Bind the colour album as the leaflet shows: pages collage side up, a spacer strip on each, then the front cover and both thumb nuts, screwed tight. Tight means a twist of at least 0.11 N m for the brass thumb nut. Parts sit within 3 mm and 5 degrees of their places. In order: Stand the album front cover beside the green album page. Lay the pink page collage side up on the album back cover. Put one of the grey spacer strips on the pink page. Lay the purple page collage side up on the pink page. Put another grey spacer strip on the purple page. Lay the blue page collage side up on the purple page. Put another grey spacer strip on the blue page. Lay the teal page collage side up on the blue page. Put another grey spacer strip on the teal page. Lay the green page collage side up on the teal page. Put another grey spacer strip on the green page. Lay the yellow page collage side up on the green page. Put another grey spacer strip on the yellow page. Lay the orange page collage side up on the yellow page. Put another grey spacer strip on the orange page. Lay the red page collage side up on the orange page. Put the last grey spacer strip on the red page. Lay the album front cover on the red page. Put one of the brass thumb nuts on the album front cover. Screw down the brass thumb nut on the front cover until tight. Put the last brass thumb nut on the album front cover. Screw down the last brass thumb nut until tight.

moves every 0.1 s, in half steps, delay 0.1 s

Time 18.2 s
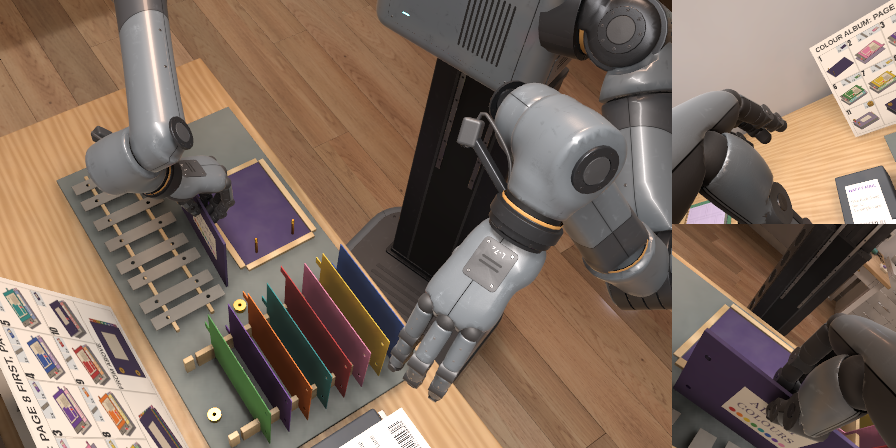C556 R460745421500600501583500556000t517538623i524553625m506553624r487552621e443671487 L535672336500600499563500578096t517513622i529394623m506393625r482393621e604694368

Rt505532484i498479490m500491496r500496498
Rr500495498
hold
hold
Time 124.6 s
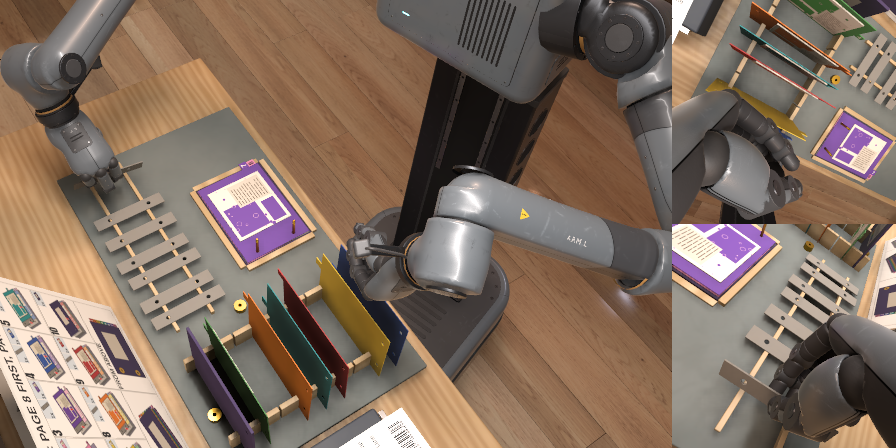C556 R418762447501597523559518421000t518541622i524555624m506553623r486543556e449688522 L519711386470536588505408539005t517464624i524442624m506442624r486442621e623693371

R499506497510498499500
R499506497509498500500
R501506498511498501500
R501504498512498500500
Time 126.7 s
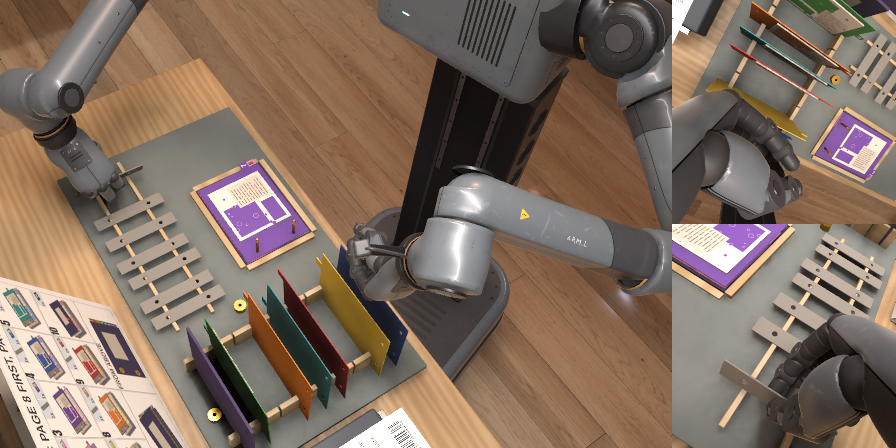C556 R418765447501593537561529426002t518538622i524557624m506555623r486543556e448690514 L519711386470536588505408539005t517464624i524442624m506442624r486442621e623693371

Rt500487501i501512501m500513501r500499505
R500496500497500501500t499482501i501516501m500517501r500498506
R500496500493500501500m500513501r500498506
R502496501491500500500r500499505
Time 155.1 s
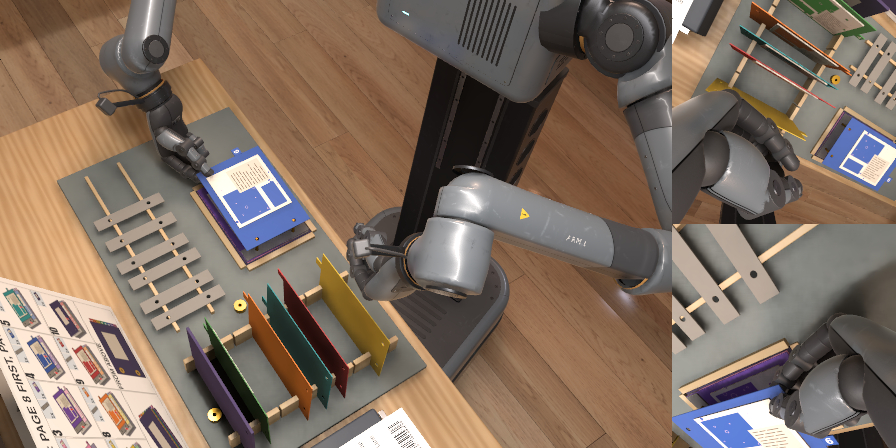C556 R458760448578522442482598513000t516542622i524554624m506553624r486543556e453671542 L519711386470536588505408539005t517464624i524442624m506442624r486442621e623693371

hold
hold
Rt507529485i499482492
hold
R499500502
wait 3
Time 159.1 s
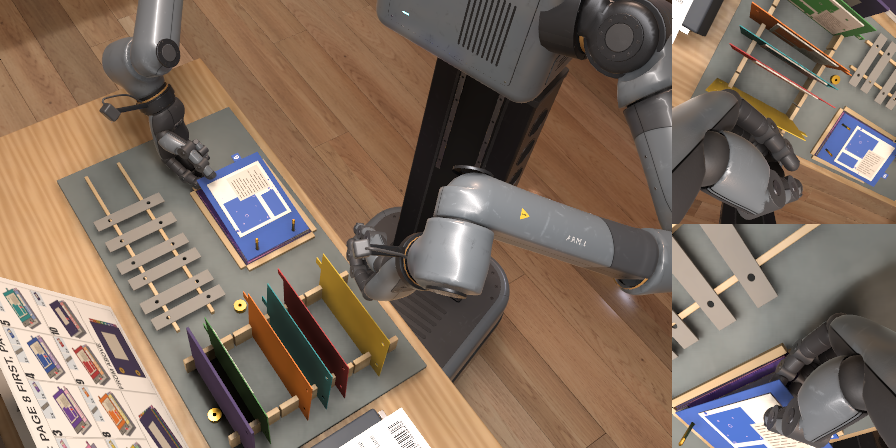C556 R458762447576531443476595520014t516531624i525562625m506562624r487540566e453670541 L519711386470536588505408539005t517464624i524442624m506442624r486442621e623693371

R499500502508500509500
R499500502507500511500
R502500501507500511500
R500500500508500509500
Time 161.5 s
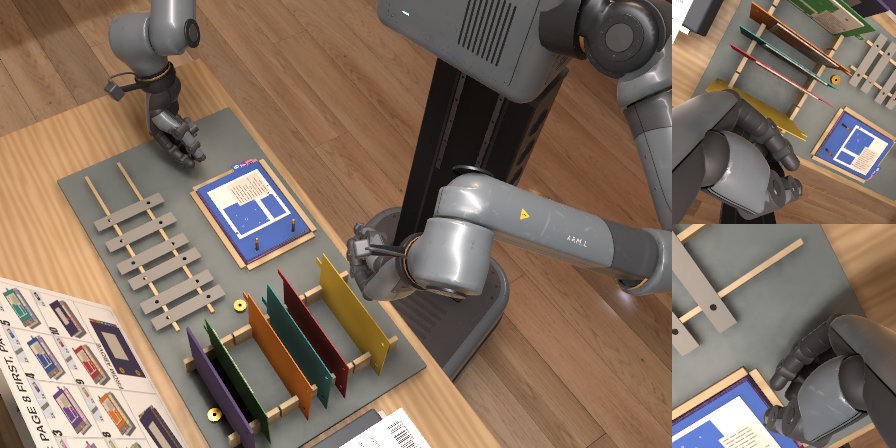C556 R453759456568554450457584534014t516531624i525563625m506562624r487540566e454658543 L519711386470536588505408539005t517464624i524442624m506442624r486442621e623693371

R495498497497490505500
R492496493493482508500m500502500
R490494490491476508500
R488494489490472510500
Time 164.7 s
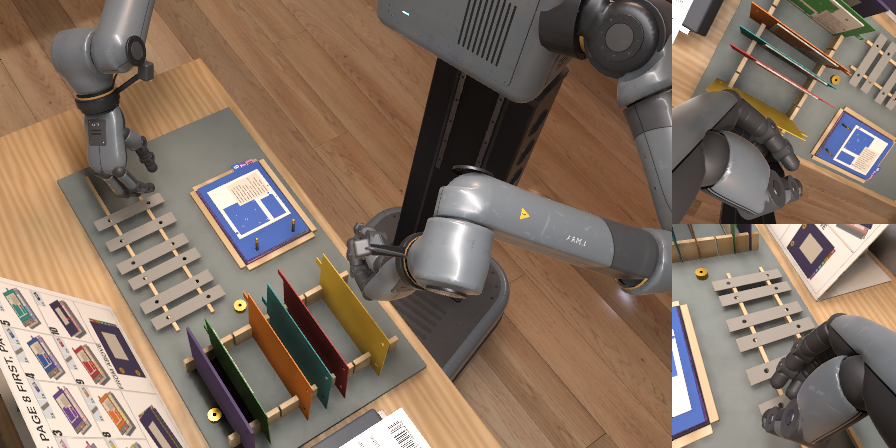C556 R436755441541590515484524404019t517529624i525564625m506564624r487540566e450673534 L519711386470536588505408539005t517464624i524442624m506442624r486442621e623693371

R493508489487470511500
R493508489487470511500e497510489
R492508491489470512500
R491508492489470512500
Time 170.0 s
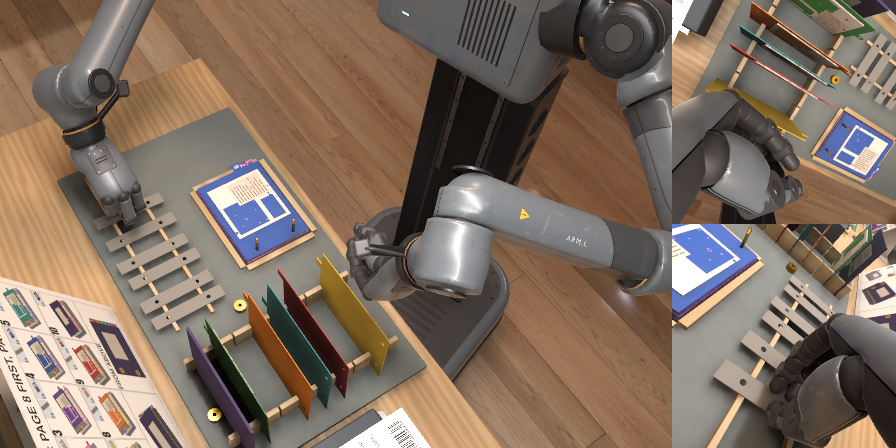C556 R427766434500600500559500419006t517537622i524557623m506560624r487541562e450688524 L519711386470536588505408539005t517464624i524442624m506442624r486442621e623693371

R500496500t501506498i500498499m500495498r500500498
Rt501507498i500498500r500501498
Rt501508497
Rt501509497i500498500m500494497
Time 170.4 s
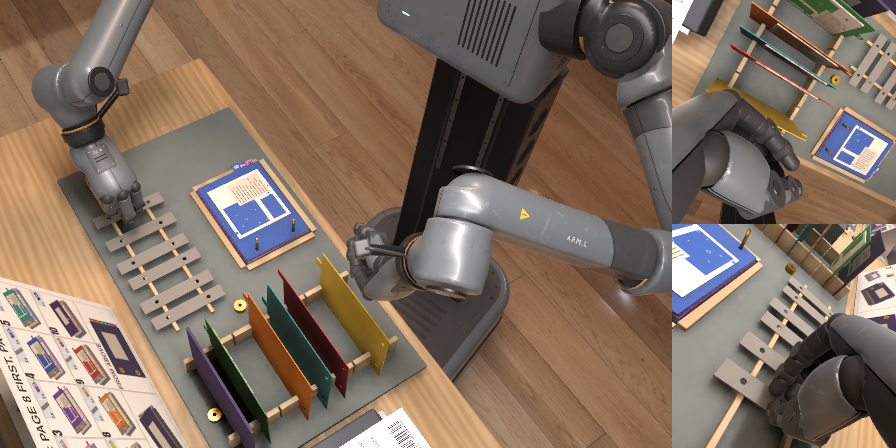C556 R427766434500600500559500419004t518537622i524555623m506561624r487542559e450688525 L519711386470536588505408539005t517464624i524442624m506442624r486442621e623693371

Rt501510497i500498499m500493497r500500499
hold
R500496500t501511496i500499499m500491496r500501498
R500494500
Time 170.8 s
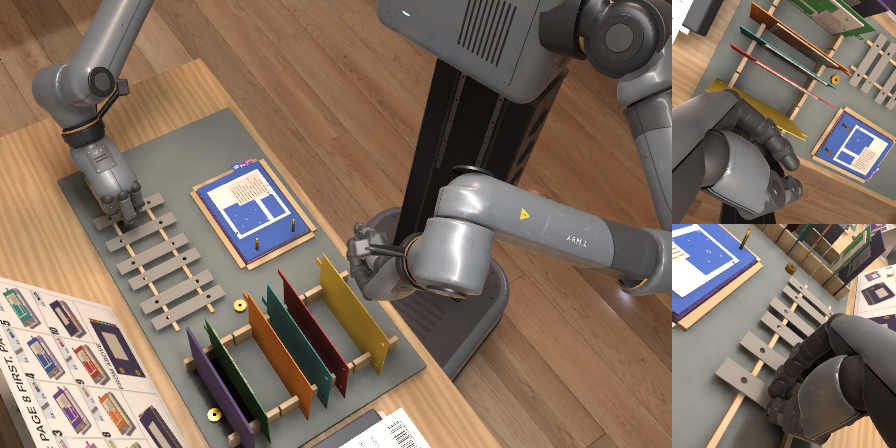C556 R427766434500600500559500419002t518539622i524553622m506562625r487542558e450688525 L519711386470536588505408539005t517464624i524442624m506442624r486442621e623693371

R501490498i500499500
R501486498
R502478501
R507472504
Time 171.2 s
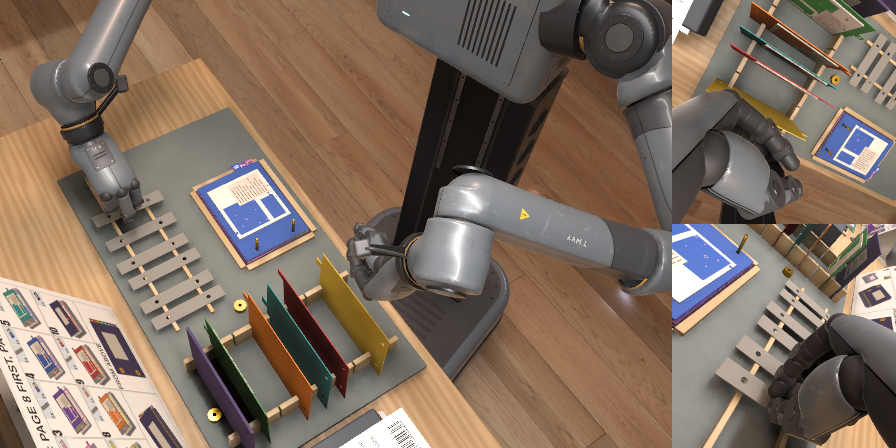C556 R428762434500600500559500419002t518539622i524553622m506562625r486543557e450686525 L519711386470536588505408539005t517464624i524442624m506442624r486442621e623693371

R514464508e495472518
R522460506e495468520
R537466500e499474518
R552476493e502480517
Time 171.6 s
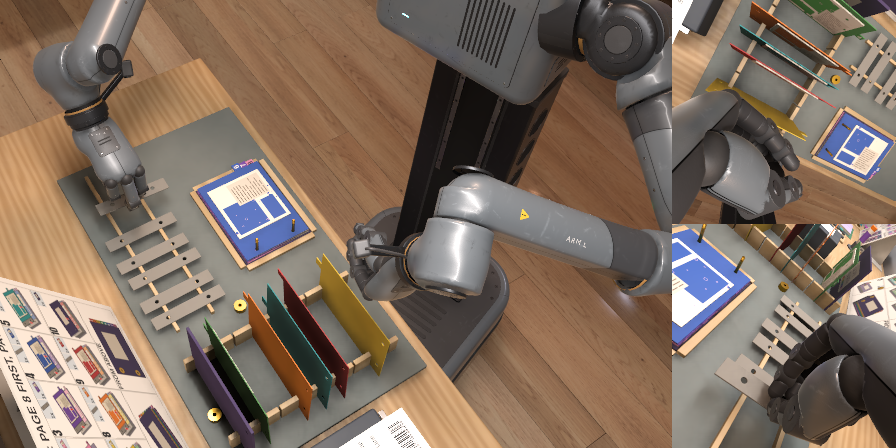C556 R433755435500600500559500419002t518539622i524553622m506562625r486543557e449680530 L519711386470536588505408539005t517464624i524442624m506442624r486442621e623693371

R569488484500502500500
R580496481
R585498479501502498500
R588498479
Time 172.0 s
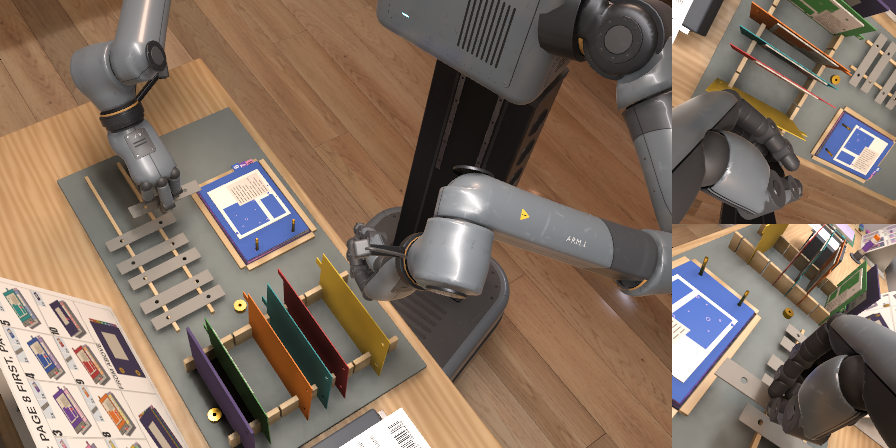C556 R449753431500600500558500418002t518539622i524553622m506562625r486543557e450679532 L519711386470536588505408539005t517464624i524442624m506442624r486442621e623693371

R586498478498502499500
R585498477
R586498478498502499500
R586498478
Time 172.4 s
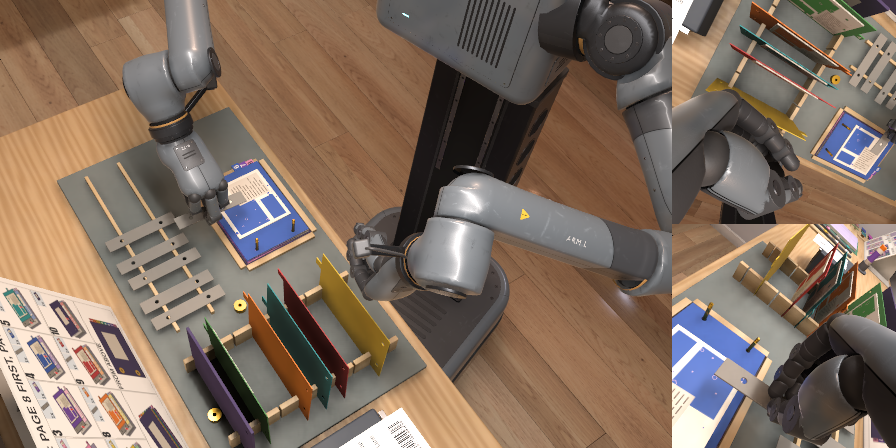C556 R468753426501600500557499418002t518539622i524553622m506562625r486543557e450683530 L519711386470536588505408539005t517464624i524442624m506442624r486442621e623693371

R585500479500502500500
R581500479500502500500
R566506485
R550512494
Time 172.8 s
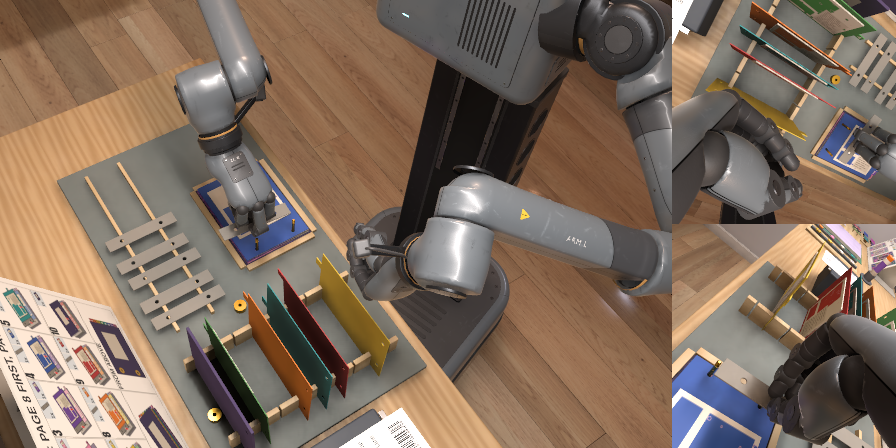C556 R484753422501600500556499417002t517539622i524553622m506562625r486543557e452691527 L519711386470536588505408539005t517464624i524442624m506442624r486442621e623693371

R531516502500502500500
R518518505
R510514506
R506510506
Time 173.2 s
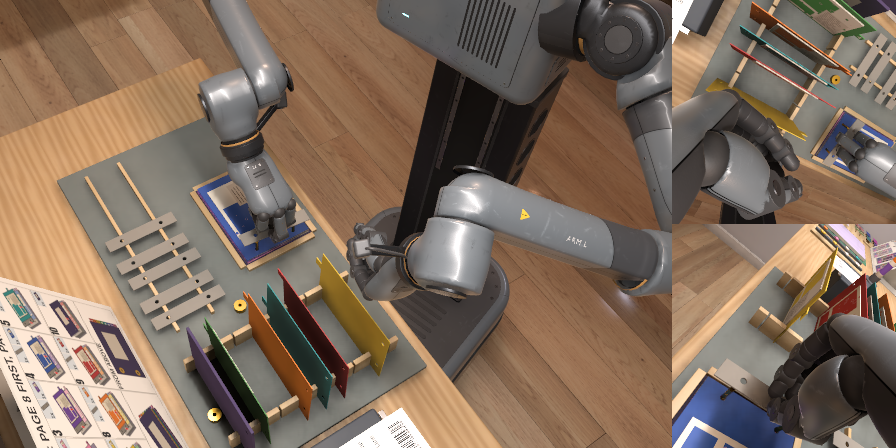C556 R489757423501600500555500416002t517539622i524553622m506562625r486543557e454694527 L519711386470536588505408539005t517464624i524442624m506442624r486442621e623693371

hold
hold
hold
R497500501500498500500
R497500501499498497500
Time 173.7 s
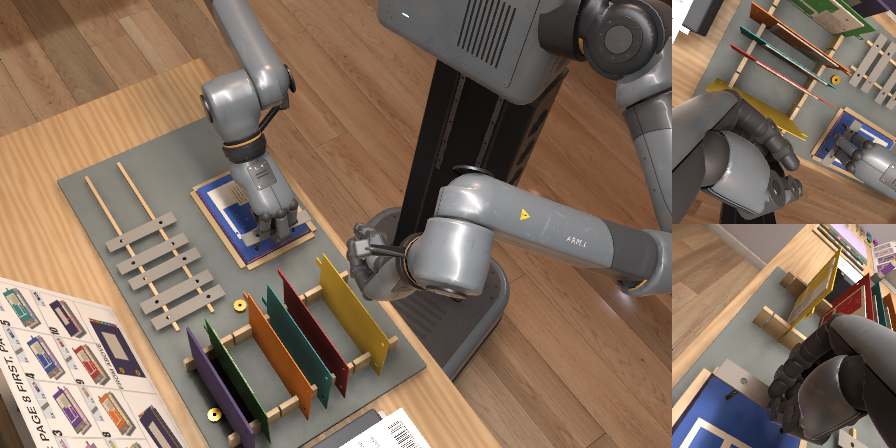C556 R490757423501600500555499417002t517539622i524553622m506562625r486543557e454695527 L519711386470536588505408539005t517464624i524442624m506442624r486442621e623693371

R497502501498496495500
R496504500499496493500
R496504500499496493500
R497502501498496495500
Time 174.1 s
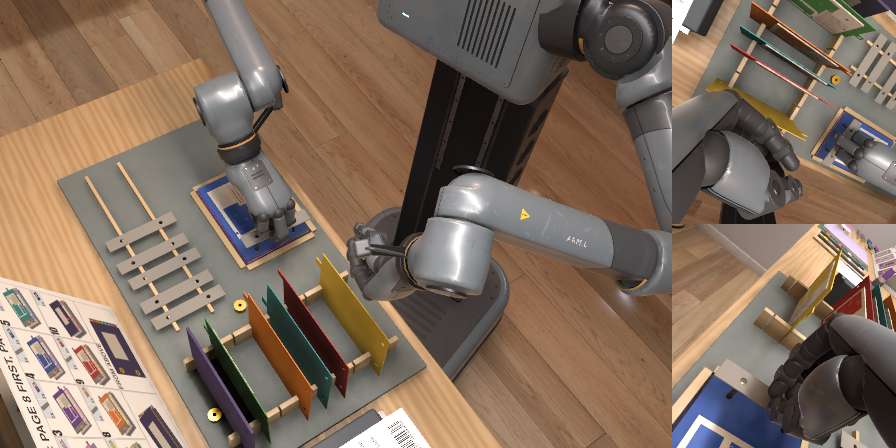C556 R489758423505600499557496418002t517539622i524553622m506562625r486543557e453693527 L519711386470536588505408539005t517464624i524442624m506442624r486442621e623693371

R499502502498496495500
R499502502498496495500
hold
hold
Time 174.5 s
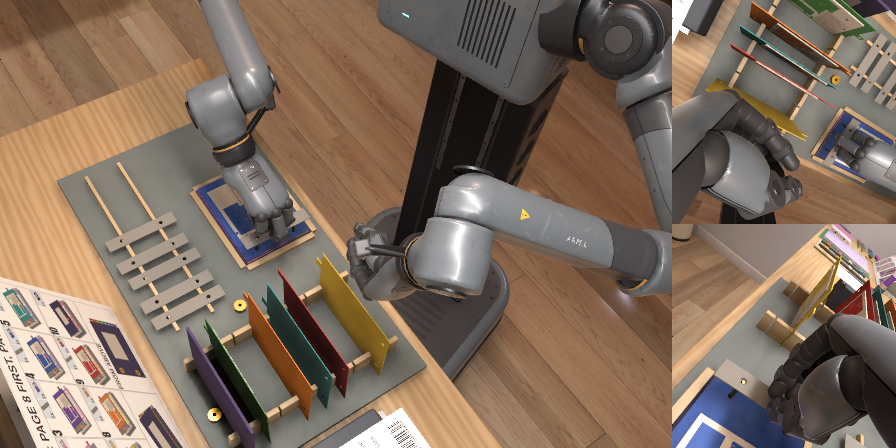C556 R489758423509600498559493420002t517539622i524553622m506562625r486543557e453692527 L519711386470536588505408539005t517464624i524442624m506442624r486442621e623693371

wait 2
R500502500
R499506502
R497508501
R500506500
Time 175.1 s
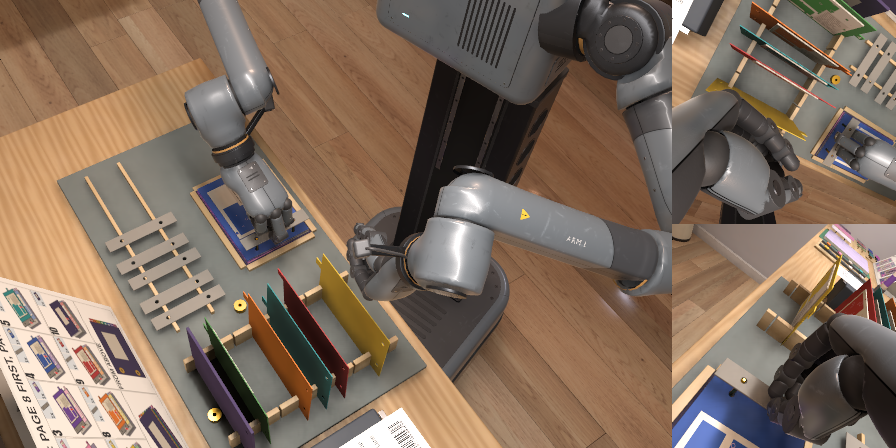C556 R488759423509600498559494420002t518539622i524553622m506562625r486543557e453693527 L519711386470536588505408539005t517464624i524442624m506442624r486442621e623693371

R500506500
R500508500
R500508500
R500510500
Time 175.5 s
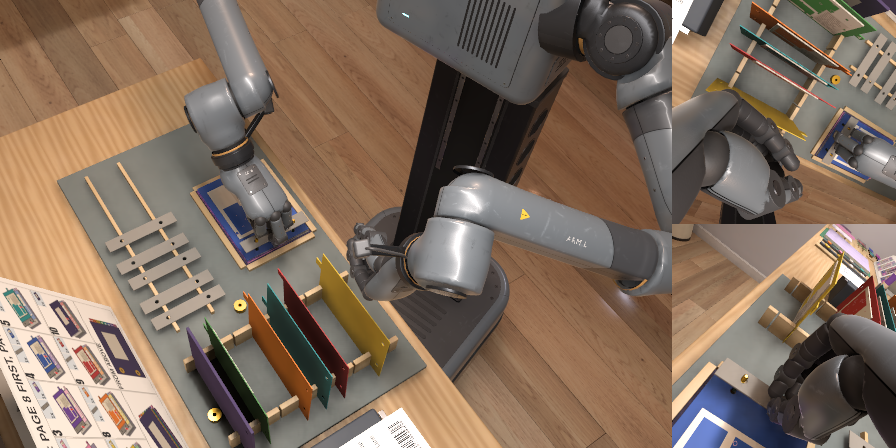C556 R488760423509600498559493420002t518539622i524553622m506562625r486543557e453693527 L519711386470536588505408539005t517464624i524442624m506442624r486442621e623693371

R500514500
R500516500
R499520502
R499524502
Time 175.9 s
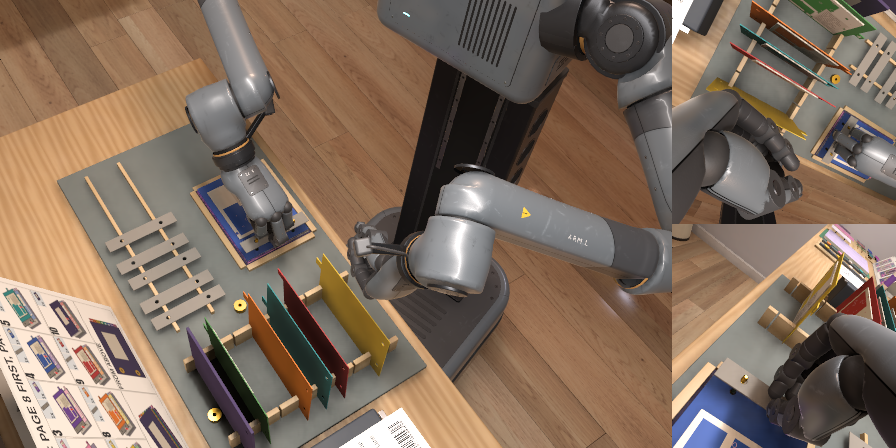C556 R489761423508600498559493420003t517538622i524552622m506561624r486543557e453694526 L519711387470536588505408540005t517464624i524442624m506442624r486442621e623693371

R499528502
R496530502
R496532502
hold
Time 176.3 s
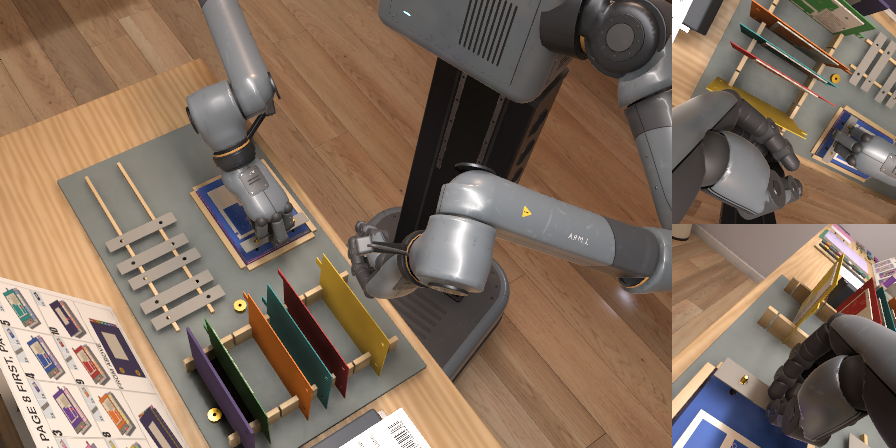C556 R489761423508600497560492420003t517537622i524552622m506560623r486543557e453694526 L519711387470536588505408540005t517464624i524442624m506442624r486442621e623693371

hold
R496528502
R497524505
R498520503
R498514503
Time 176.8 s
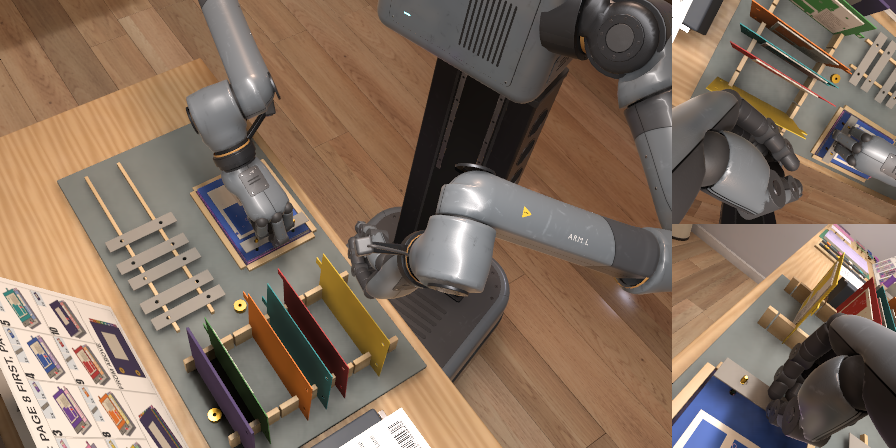C556 R489761423508600497560493420003t517537622i524552622m506560623r486543557e453694526 L519711387470536588505408540005t517464624i524442624m506442624r486442621e623693371

R498510503
R500504504
R500500504
R501498503
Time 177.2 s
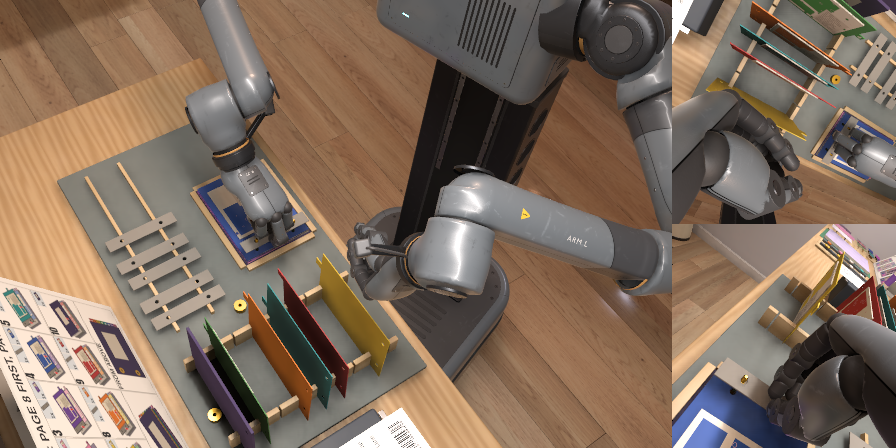C556 R489761423508600498559493420002t517538622i524552622m506561624r486543557e453694527 L519711386470536588505408539005t517464624i524442624m506442624r486442621e623693371

R500496500
hold
hold
hold
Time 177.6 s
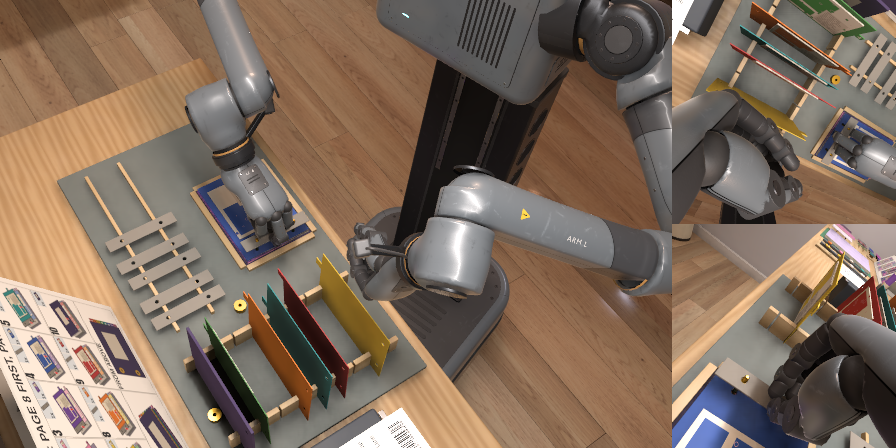C556 R489760423509600498559494420002t518539622i524552622m506562625r486543557e453693527 L519711386470536588505408539005t517464624i524442624m506442624r486442621e623693371

Rt501508497i500501500m500492497
Rt500500499i501507501m500498498r500498504
Rt499491501i501513502m500504499r500497507
Rt499488502i501513502m500506500r500499506
Rt500489502m500506501r500500506
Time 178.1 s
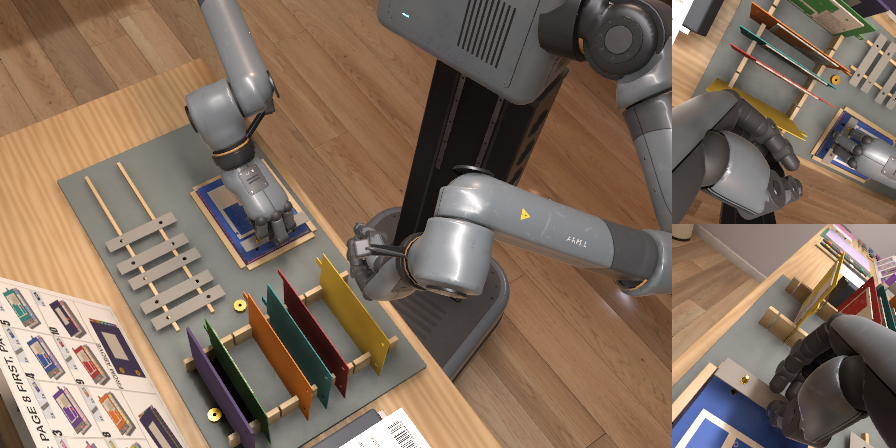C556 R489760423509600498559494420016t517532623i525564624m506565624r487540563e453693527 L519711386470536588505408539005t517464624i524442624m506442624r486442621e623693371

Rt500494501m500503501r500500504
hold
hold
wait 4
R500494500t500505500i500496500m500495500
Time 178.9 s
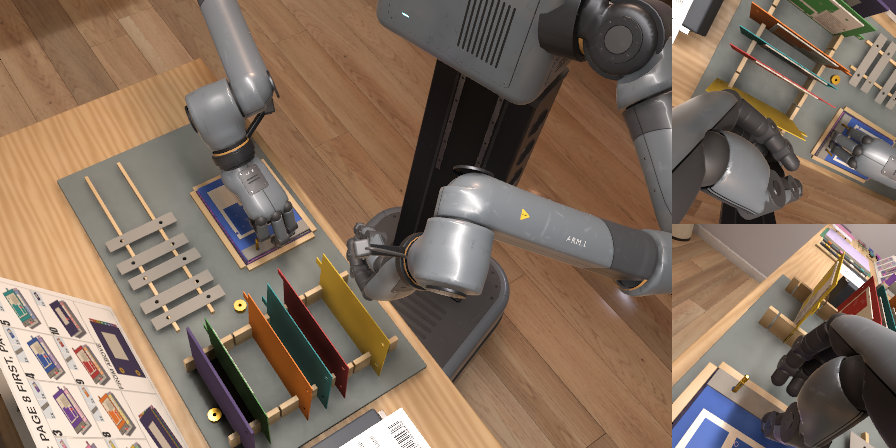C556 R489760423509600498559494420025t517526624i525568624m506568625r487540567e453693527 L519711386470536588505408539005t517464624i524442624m506442624r486442621e623693371

R500486500
R501474498500502500500t500505500i500496500m500494500
R499466497499504497500t500504500i500496500m500494500
R495468493499512493500t500504500i500496500
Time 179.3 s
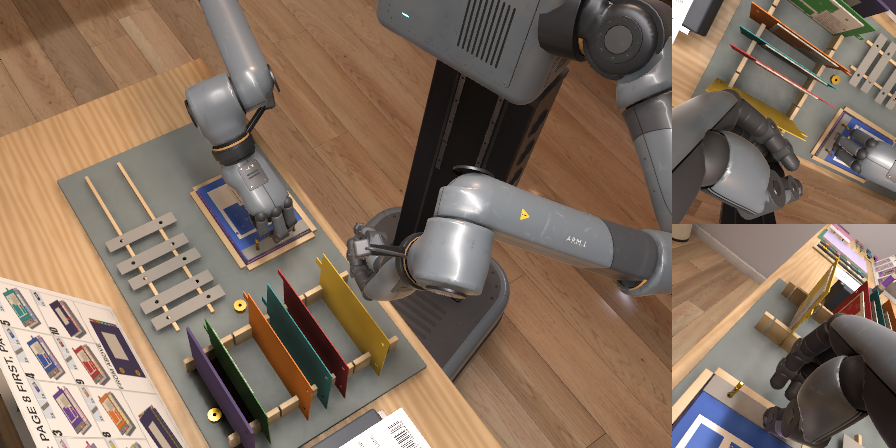C556 R489755423509600498558493419014t517532624i525563624m506561625r487540567e452691527 L519711386470536588505408539005t517464624i524442624m506442624r486442621e623693371

R494476490499520490500t500500499i500499500m500499500
R494482487498526487500t501507498i500497499m500496498r500500499
R493484484497530485500t500502500i500498500m500499500r500500499
R491486483498532483500t500504499i500498499m500497499
